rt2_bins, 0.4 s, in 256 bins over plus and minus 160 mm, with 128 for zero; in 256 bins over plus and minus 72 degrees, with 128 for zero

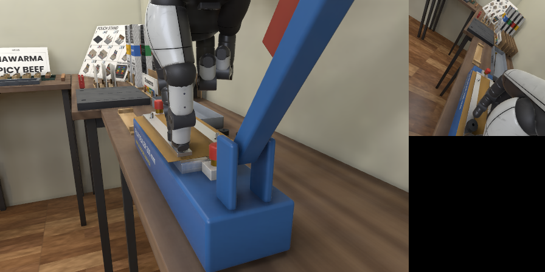R 518 -166 103, 0 0 -100, 19 98 0, 19, tips 21 38 177, 21 95 178, 9 62 106, -14 57 94, -30 55 85. Base. Camera 411 -507 205, 37 88 -31, 92 -39 0

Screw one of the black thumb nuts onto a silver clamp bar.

0 128 128 128 128 128 128 234 128 131 128 128 123 128 128 128 128 128 128 128 128 128 128 128 128 128
